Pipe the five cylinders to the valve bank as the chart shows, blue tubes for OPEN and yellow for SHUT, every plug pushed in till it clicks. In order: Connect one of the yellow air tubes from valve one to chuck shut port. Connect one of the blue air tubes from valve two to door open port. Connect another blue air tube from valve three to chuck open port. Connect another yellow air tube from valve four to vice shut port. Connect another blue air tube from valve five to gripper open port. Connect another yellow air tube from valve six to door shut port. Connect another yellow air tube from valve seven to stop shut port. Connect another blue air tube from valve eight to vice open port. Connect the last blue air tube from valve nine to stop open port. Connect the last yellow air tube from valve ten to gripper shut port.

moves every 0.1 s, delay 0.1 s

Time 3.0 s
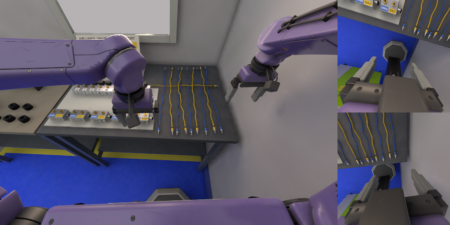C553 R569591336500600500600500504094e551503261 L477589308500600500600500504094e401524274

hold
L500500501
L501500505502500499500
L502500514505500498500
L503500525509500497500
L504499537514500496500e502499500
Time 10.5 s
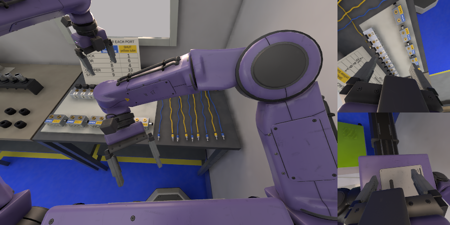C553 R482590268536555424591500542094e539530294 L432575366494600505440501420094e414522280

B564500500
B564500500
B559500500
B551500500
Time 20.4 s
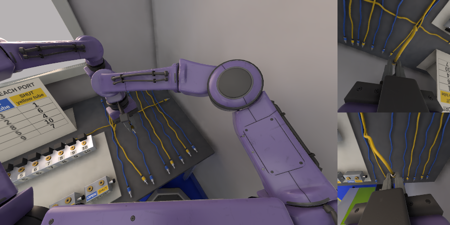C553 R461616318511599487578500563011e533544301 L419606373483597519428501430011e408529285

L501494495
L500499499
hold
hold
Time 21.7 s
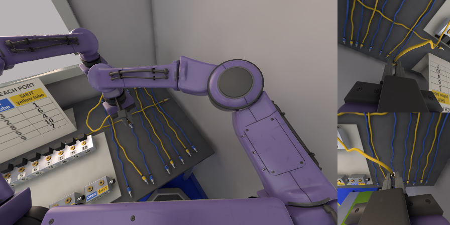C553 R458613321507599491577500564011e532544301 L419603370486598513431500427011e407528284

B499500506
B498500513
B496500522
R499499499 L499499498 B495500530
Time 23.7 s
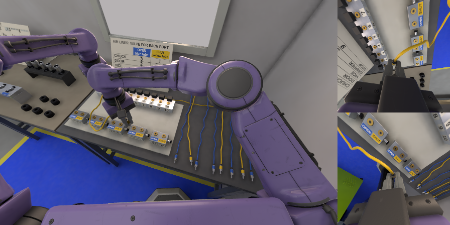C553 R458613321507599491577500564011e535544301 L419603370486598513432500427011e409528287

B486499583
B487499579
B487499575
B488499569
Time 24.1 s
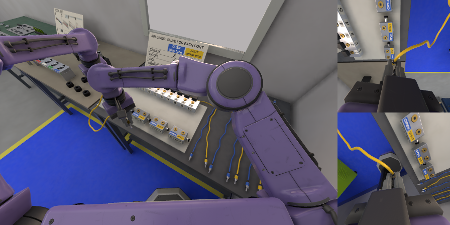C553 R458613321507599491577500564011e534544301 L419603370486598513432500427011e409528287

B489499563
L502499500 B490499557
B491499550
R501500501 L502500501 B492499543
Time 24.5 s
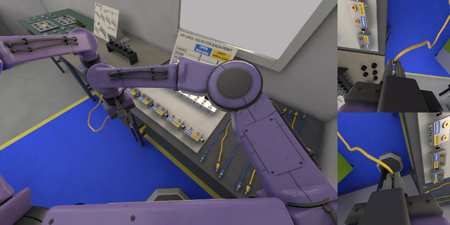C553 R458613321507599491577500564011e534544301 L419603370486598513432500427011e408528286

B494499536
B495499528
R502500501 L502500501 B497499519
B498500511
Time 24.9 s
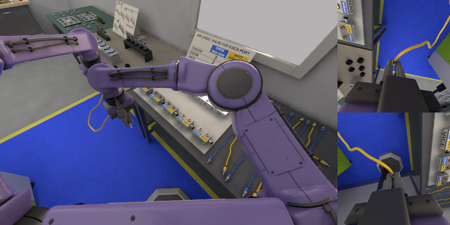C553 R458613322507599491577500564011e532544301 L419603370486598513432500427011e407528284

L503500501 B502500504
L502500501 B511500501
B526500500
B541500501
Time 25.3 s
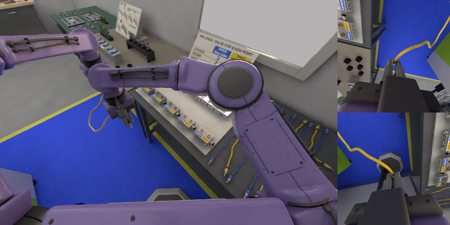C553 R458613322507599492577500564011e532544301 L419603371486598514432501427011e407528284

B553500501
B560500501
B562500501
L501499499500501500500 B559500501
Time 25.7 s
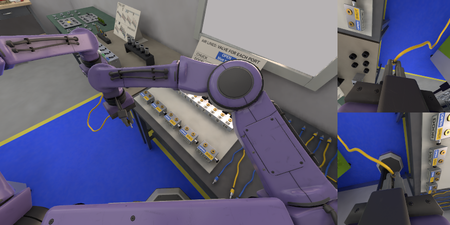C553 R458613321507599491577500564011e533544297 L419604370486598513432500427011e408528280

B551500501
B539500501
B525500500
hold
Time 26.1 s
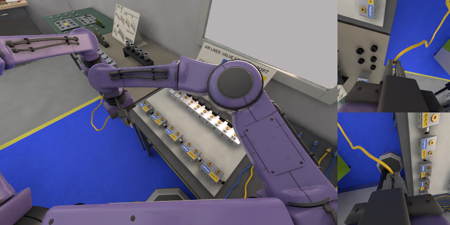C553 R458614321507599491577501564011e532544298 L419604370486598513431500427011e407528281

hold
hold
hold
hold
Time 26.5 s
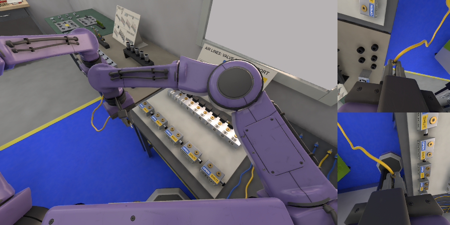C553 R458613322507599492577500564011e532544302 L419603371486598514431500427011e407528285

hold
hold
hold
hold
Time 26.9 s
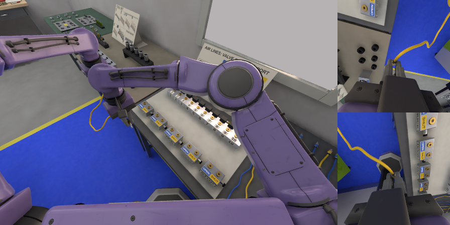C553 R458613321507599491577500564011e532544300 L419603370486598513431500427011e407528284

hold
hold
hold
hold
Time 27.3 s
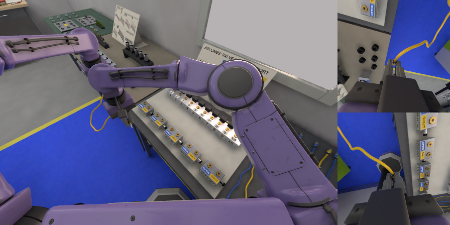C553 R458613322507599491577500564011e532544301 L419603370486598513431500427011e407528284

hold
R506501508502502502500 L505501499498498498500
R513502518505505504500 L511504499495496495500
R523503533509509507500 L519508500492493491500
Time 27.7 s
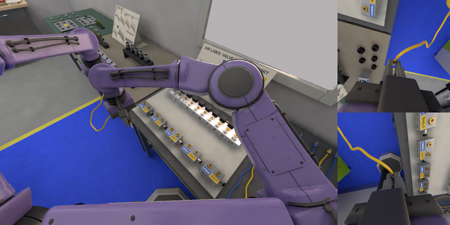C553 R459613323506600492578500563011e533544301 L420603370487598512432500427011e407528284

R531503545513511509500e541489509 L526510500489491487500
R537503553515513510500e545490509 L530511499487489484500
R538503556517514510500e545491507 L532512498487488483500
R539504557517514510500 L532512498487488482500
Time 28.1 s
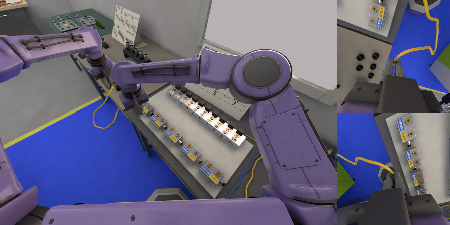C553 R468615337496600506585500553011e544541304 L428607370501600500440500420011e410532289

R538504556518514509500 L532512499488488482500
R539504556518514508500 L533511499489488481500
R539504556518515507500e527495499 L534510499490488481500
R540503557519515507500e523497499 L534509500490488481500
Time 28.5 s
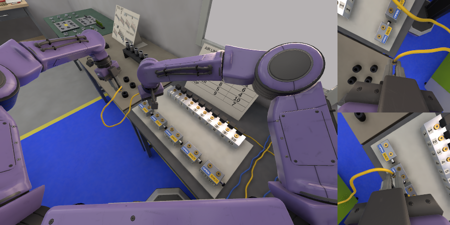C553 R480617355489596526592500539011e556538305 L438611370521597488451500413011e412539295

R540502557519515506500e519498499 L533509500491488481500
R541501557520514505500e514497498 L533509501491488480500
R542500557520514504500e509497498 L532509501492488480500
R542501557520514504500e504499499 L532509501493487479500
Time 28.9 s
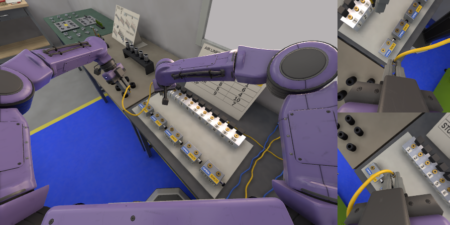C553 R493617374488587547597501523011e563537305 L449614370544588483463500407011e412546298

R541502556519514503500e499503501 L532508501494488480500
R537507554517513502500e494509505 L532512500495489482500
R531512550515511501500e489515508 L531516499496491485500
R522522543511508500500e488524512 L530526498497494489500
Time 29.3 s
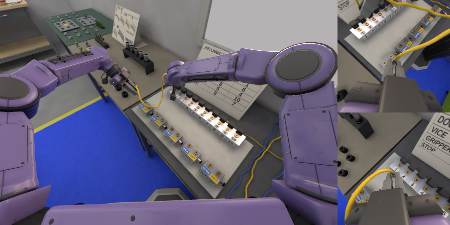C553 R505619393494576565600501508011e564538305 L460617370563576484476500403011e410552299

R513529536 L528533497
R506533525503502500500 L522537496
R501532516 L515535497500499499500
R499526507 L507529498
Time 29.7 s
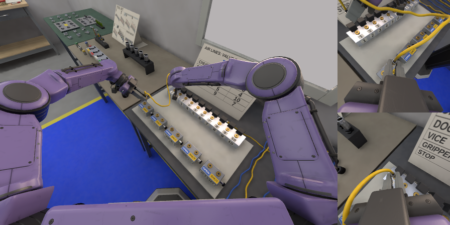C553 R510628404497571571600501503011e560547309 L468627369570570485480500402011e410558301

R498520502 L502522499
L500513500
hold
hold
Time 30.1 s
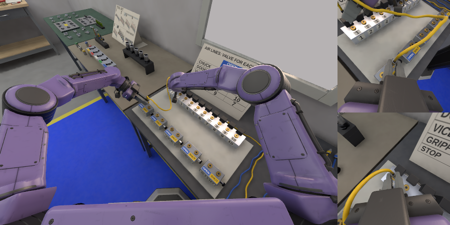C553 R510634405497571571600501503011e558552311 L469634369570570486480500402011e412562302

hold
hold
L500500499
R499502500 L500503499
R498507500 L500507499
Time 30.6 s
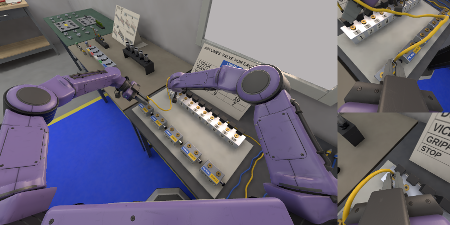C553 R510634405497571571600501503011e557552311 L469634369570570486480500402011e412562303

R498511500 L500510499
R498513500 L500512500
R499512500 L500512500
R499509500 L500510500
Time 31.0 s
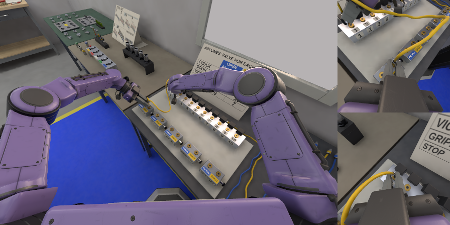C553 R509638405497571571600501503011e556554311 L469638369570570486480500402011e412564303

R500506500 L501507500
hold
hold
R500501500
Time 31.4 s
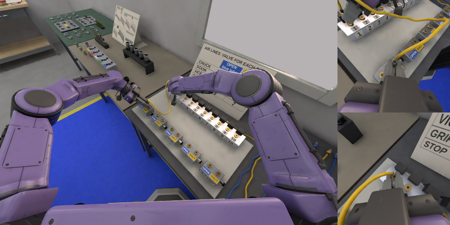C553 R509640405497570571600501503011e555555312 L469639370570570486480500402011e412566304

hold
hold
L500501499
hold
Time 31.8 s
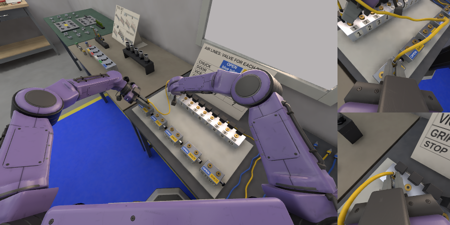C553 R509640405497570571600501503011e555556312 L469640370570570486480500402011e413566303

R500499500
R500497500
R500494500
R499489500
R499487500
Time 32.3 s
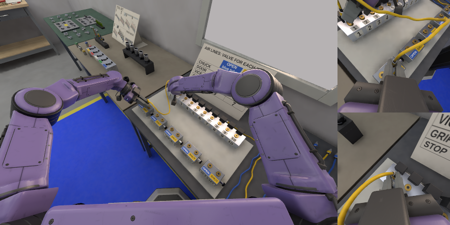C553 R509639405497571571600501503011e555555311 L469640369570570486480500402011e412566303

R500488500
R500492500
hold
hold
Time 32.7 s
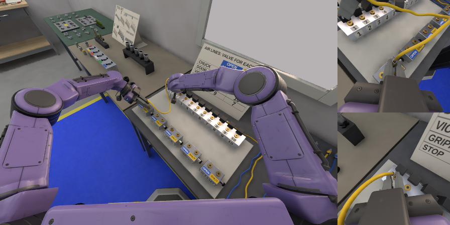C553 R509635405497570571600501503011e556553311 L469640369570570486480500402011e412566303

R500499500
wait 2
R501503500e503504501
R502506501
R502509501
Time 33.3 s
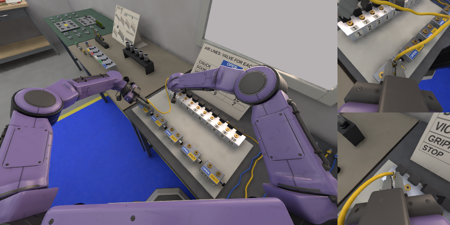C553 R508635405497571571600501503011e556553311 L469640369570570486480500402011e412566303

R502510501
R501511500
R500511500
R499509500
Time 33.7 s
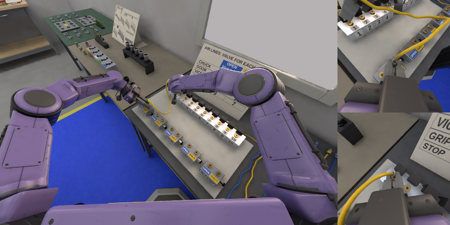C553 R509638406497571571600501503011e556555311 L469639369570570486480500402011e412565303

R500507500
hold
R500504499
hold
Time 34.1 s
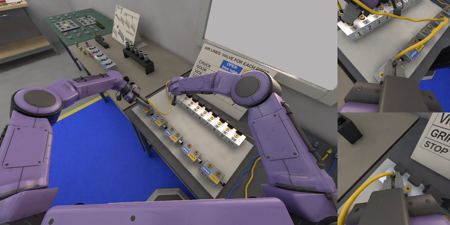C553 R509640406497570571600501503011e555557312 L469639369570570486480500402011e412565303

hold
hold
R500505498 L500505499
R500509498 L500509499
R500512498 L500512499
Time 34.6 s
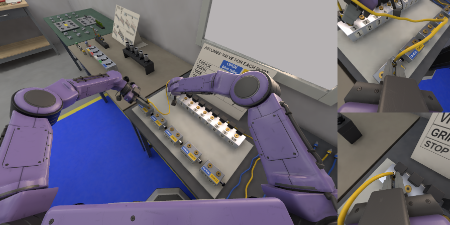C553 R509641406497570571600501503011e555557312 L469640369570570486480500402011e412565303

R500515498 L500515499
hold
R500515499 L501513499
hold
